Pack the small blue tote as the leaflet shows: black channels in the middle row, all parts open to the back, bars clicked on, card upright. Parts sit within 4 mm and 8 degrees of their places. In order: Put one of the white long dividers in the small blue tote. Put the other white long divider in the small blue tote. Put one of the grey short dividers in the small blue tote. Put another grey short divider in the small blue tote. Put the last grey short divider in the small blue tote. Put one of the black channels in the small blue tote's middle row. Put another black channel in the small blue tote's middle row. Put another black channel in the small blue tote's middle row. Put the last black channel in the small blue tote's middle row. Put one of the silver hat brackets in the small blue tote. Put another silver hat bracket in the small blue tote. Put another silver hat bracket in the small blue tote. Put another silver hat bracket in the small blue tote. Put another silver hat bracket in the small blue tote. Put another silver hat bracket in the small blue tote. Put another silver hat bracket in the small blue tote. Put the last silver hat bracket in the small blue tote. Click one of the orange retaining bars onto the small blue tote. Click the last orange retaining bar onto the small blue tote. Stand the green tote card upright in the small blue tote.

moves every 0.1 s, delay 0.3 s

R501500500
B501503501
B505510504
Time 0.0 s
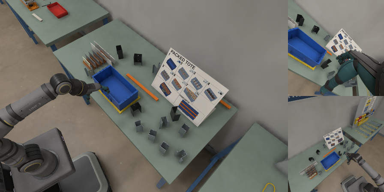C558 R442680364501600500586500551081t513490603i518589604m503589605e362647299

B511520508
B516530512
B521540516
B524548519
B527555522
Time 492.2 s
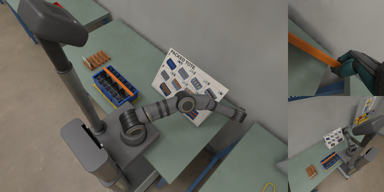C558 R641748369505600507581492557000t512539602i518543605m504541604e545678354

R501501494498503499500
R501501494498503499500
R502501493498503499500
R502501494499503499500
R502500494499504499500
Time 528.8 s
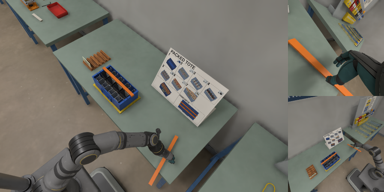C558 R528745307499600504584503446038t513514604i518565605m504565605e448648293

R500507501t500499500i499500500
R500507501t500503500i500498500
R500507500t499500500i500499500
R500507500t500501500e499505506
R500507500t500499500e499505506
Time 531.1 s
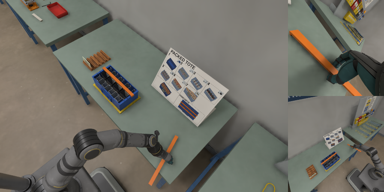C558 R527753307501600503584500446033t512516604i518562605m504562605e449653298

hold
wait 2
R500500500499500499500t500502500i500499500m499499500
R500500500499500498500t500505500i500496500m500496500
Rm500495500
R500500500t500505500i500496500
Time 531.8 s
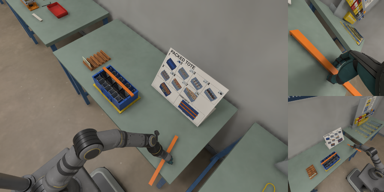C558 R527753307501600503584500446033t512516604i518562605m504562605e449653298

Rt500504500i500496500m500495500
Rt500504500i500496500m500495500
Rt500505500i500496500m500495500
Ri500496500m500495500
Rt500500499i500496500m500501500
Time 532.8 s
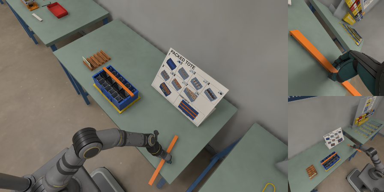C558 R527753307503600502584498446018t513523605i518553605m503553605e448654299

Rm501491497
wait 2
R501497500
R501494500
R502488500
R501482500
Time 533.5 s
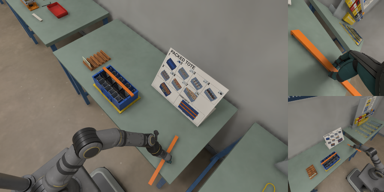C558 R527753307503600502584498446014t513525604i517552605m504552605e448654299

R501475500
R500470502
R497467506499497500500
R492466512499495501500
R484468519499491501500
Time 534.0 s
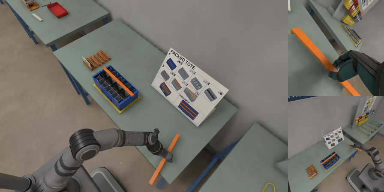C558 R528746308503600502584498446014t513525604i517552605m504553606e447650296

R478470525499489501500
R475472530499487501500
R474473532499487501500
R474475533499487502500
R474476533499487502500e482489497
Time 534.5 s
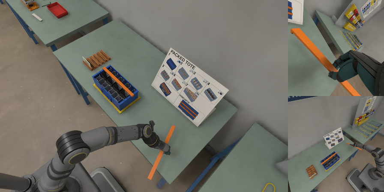C558 R522732315503600501590498456014t513525604i517552605m504553606e440642292

R475478533499486501500
R475480533499486501500
R475484534499485501500
R474488536499485501500
R473491538500485500500
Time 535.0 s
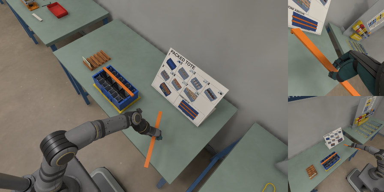C558 R510722329501600500597499475014t513525604i517552605m504553606e432637290

R471492539500485500500
R470494540500485500500t502520493m500491495
R471494539500485500500
R473495539500485500500
R474495539500485500500
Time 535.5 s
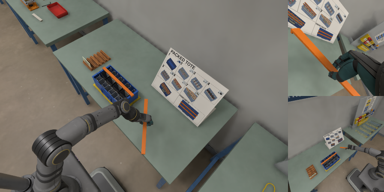C558 R498717346501600499600499498014t513525604i517552605m504553606e428635289

R474495539499485501500
R474494538499485500500
R474495538500485500500
R473497538500485500500e496506513
R473499538500487500500
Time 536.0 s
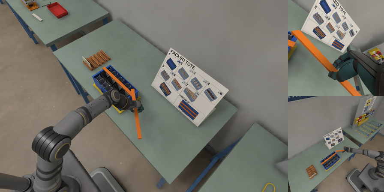C558 R486715363501600498598500521014t513525604i517552605m504552605e426636293

R471501538500487500500
R470502538501489500500
R470503538501489500500
R470503538501490499500
R471504538500490499500
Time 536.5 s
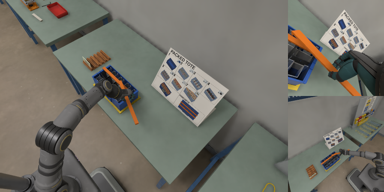C558 R474714381502600497591499541014t513525604i517552605m504552605e425639299

R472504538500490499500
R472505538501490500500
R472504537501490499500
R472504537501490499500
R473503535501490499500
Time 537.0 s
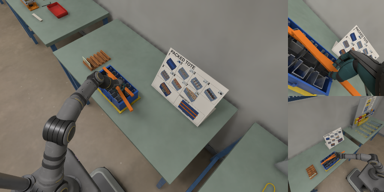C558 R461716398503600497584499554014t513525604i517552605m504552605e425645307

R474504533501491500500t500521492m500492497e490525521
R479506525501493500500
R485510517500495500500
R493513508
R498515502
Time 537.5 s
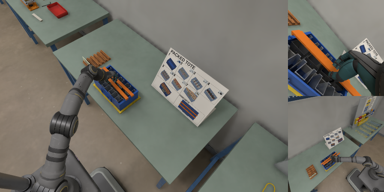C558 R449718414504600499575498566014t513525604i517552605m504552605e423656317

R500513500501500500500
R500509499
hold
hold
Rt502520493m500491496
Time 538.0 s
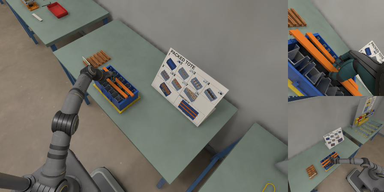C558 R446724417504600499573497568014t512525604i517552605m504552605e421661321

R501499499
hold
hold
hold
hold
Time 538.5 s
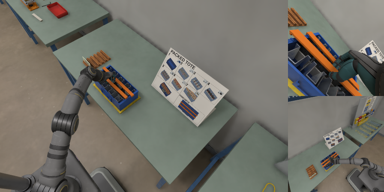C558 R445725417505600499573497568014t512525604i517552605m504552605e421661321

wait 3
R501501499499500500500
R501502499
R500503499
R500502499499501501500
R501502499
R502502499
R502502499
R502502499
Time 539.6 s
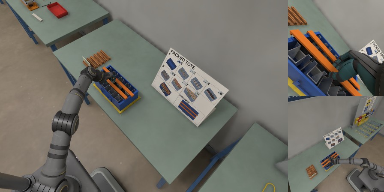C558 R445726417504600498573498568014t512525604i517552605m504552605e421662321

R501502499
R501502499
R501501499
hold
hold
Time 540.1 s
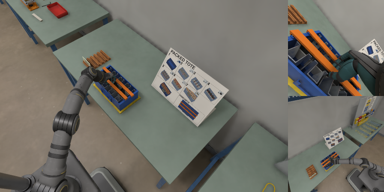C558 R446727417504600497574499568014t512525604i517552605m504552605e421663322

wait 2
R501499498
hold
R502500498
hold
R501501498
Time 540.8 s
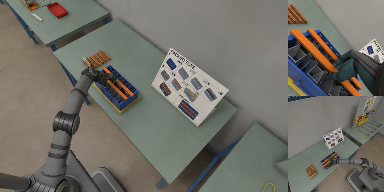C558 R446727417504600497574499568014t512525604i517552605m504552605e421663322

R501501498501500501500
R501501498t503520493
R501500498501500501500
R501500498501500501500
R501501499
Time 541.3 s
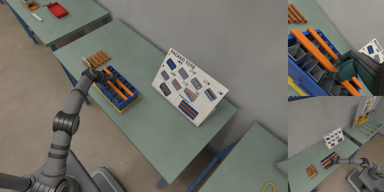C558 R446728416503600498574499568014t512525604i517552605m504552605e421662321

hold
R501501499
hold
hold
hold
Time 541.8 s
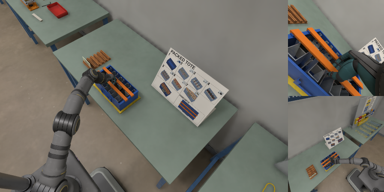C558 R446729416502600499574499568014t513525604i517552605m504552605e422662321

hold
R501500499
R501501499
hold
R501501499
R501502499
R501503499
R500503500
R500504500
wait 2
R501504499
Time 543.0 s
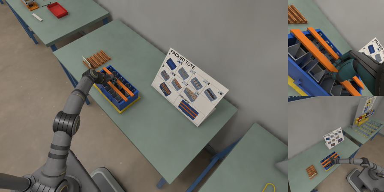C558 R446729416502600499574499568014t513525604i517552605m504552605e422662321

R501505500
R500506500
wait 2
R501504499
R501503499500500501500
R501502499
R500501499
R500500499
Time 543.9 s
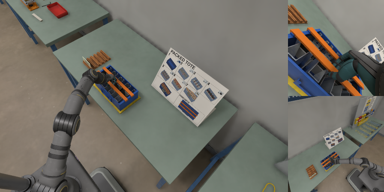C558 R446729416502600499574499568014t513525604i517552605m504552605e422663321

R500499499
R500498499
hold
R499498499
hold
R500498499
hold
Rt501520493
hold
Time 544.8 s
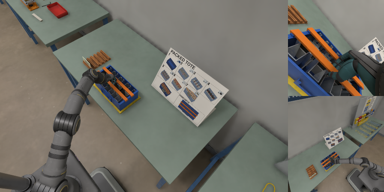C558 R446729416502600499574499568016t512524605i517553605m503553605e422662321

hold
hold
R500498499
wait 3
R500499499t501511497i500493498m500495498
R500500499t500501500i500499500m500499500
Rt500499500i500501500m500501500
Rt500499500i500502500m500502500
Rt500498500i500502500m500502500
Rt500498500i500502500m500502500
Rt500495500i500505500m500505500
Rt500496500
Ri500503500
Rt501499500
hold
hold
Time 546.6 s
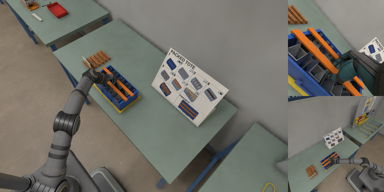C558 R446729416502600499574499568027t512519605i517559605m503559605e422662321

R501497499
R501493499
R501488499
R501484499
R501479498
R502476497
R502474494
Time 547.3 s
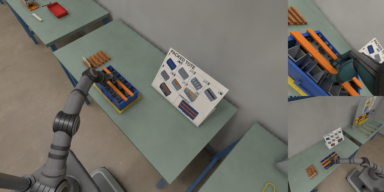C558 R446727416502600499574499568028t513519605i517559605m503560605e422661321

R502474492
R502475489
R502476488
R502480489
R502483491
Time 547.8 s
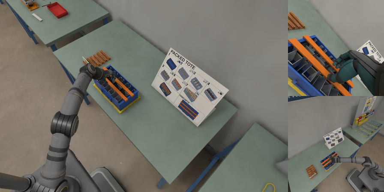C558 R446716415502600500574499568028t513519605i517559605m503560605e422657318

R502488494
R501492495
R501495497
hold
hold
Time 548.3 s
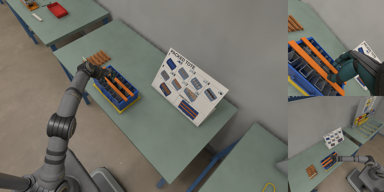C558 R447709411502600500574499568028t513519605i517559605m503560605e423651314

hold
hold
B500505500
B500513500
B499523500
B499532499
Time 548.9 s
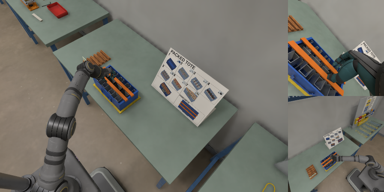C558 R447708410502600499574499568028t513519605i517559605m503560605e423651313

B498541499
B498549499
B498556499
B498562499
B498567499
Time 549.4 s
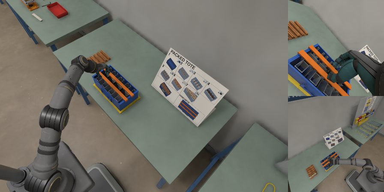C558 R436708421502600499574499568028t513519605i517559605m503560605e414651322

B498570499
B498573499
B498574499
B498573499
B498571499
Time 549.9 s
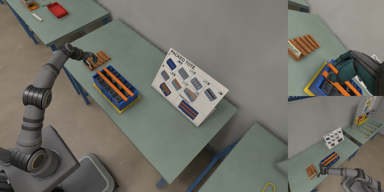C558 R413708445502600499574499567028t513519605i517559605m503560605e392651345

B497568498
B498564498
B498559499
B498552500
B498544499
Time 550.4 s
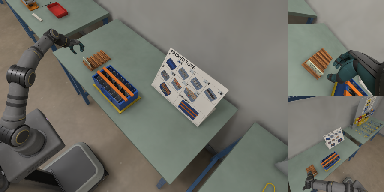C558 R388708470502600499574499567028t513519605i517559605m503560605e366651371

B499535499
B500526500
B500517500
hold
hold
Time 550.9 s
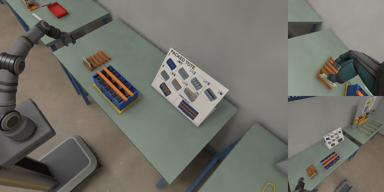C558 R372708487502600499574499567028t513519605i517559605m503560605e348650389

hold
hold
hold
hold
hold
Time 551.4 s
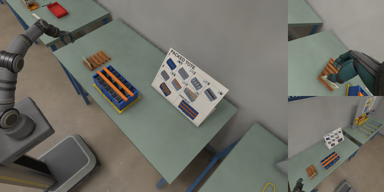C558 R371708489502600499575499567028t513519605i517559605m503560605e346651392

hold
R502499500501500499500
R504497501503501498500
R508495503505502496500
R511491506509503494500e500497497
R513488509512503491500e501496496
R513485511516502490500e501494494
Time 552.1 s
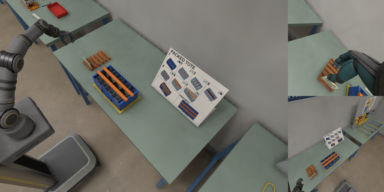C558 R371708489503600500575498567028t513519605i517559605m503560605e345650392

R510482513519500490500e500492493
R506480516522497490500e499491492
R500477518523494492500e499491492
R492478520524489495500e498492493
R484481519522485498500e498492493
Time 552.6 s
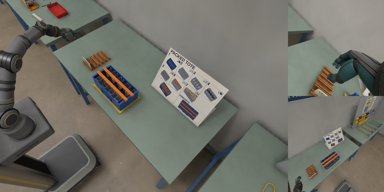C558 R376703494515597519575476561028t513519605i517559605m503560605e345648390

R475488515519481502500
R470496511514479506500
R474507507507478509500e500498497
R484517504500480510500e500503502
R495527498492483510500e500506506
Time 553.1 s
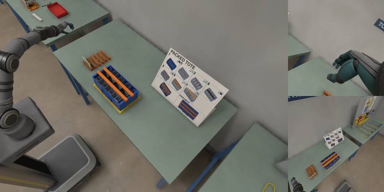C558 R372694504516584553562450560028t513519605i517559605m503560605e345645387

R505536491485488509500e502508508
R516542482479494508500e502508508
R525544475476501505500e501508508
R533542468474507502500e501507507
R539537465475512499500e500507506
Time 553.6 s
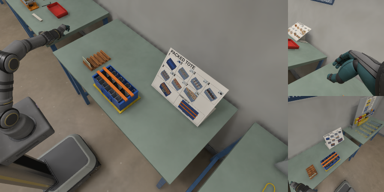C558 R364702505489585552550460577028t513519605i517559605m503560605e345646387

R543530464477515497500e500506506
R543522466480516495500e499506506
R540514470483516493500e499505505
R535509474487515493500e499505504
R527505480491512493500e499504503
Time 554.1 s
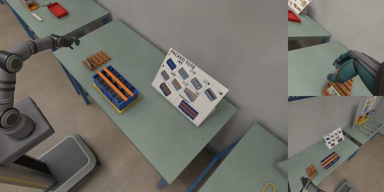C558 R378721490488597519559491581028t513519605i517559605m503560605e346649390

R519502487494508495500e499502502
R510500493
hold
hold
R500500499
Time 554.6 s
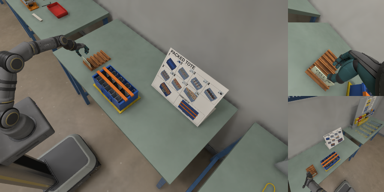C558 R392725480499600502573500568028t513519605i517559605m503560605e345651392

hold
Rt500501500m500499500
R501501500t500502500i500499500
R501504500t500508498i500496499m500497499
R500508500t500503500i500497500m500497500
R499511500t500505499i500497499
R499513499t501511497i500493498m500496499
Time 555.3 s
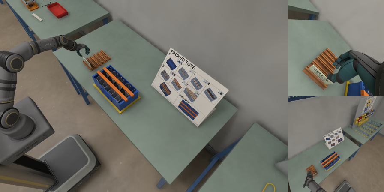C558 R393725479500600500574500567027t513519605i517559605m503559605e345651392

R500513499t500501500i500499500m500499500
R501514499t500506499i500496500m500497499
R501514500500501499500t499494502i500503502m500501501
R500515501
R500514500
